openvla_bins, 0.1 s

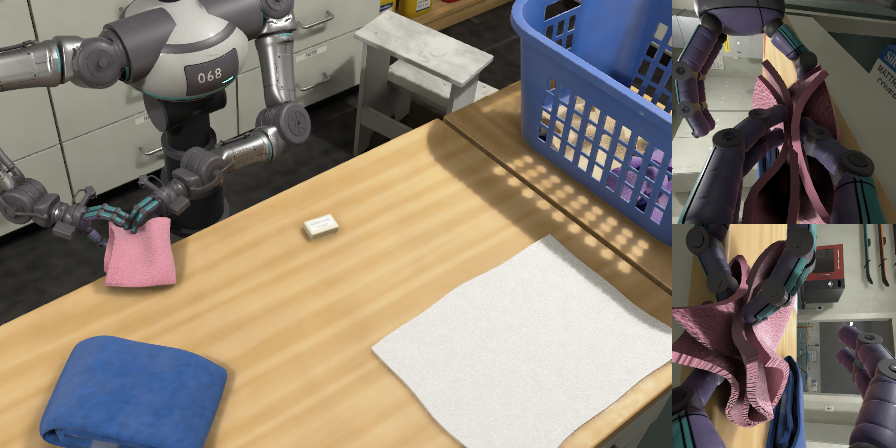R -357 15 1402, 95 31 -5, 18 -67 -72, 61, tips 0 -36 96, 8 36 97, -8 36 97. L -343 8 1432, -62 63 -46, 4 61 79, 4, tips 0 12 98, 8 -3 98, -8 -3 96. Camera 1076, 5 -70 -71

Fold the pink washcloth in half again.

127 131 131 128 128 128 185 128 128 128 128 128 128 128 128 128 128 128 128 128 128 128 0 128 128 128 128 128 128 128 128 128
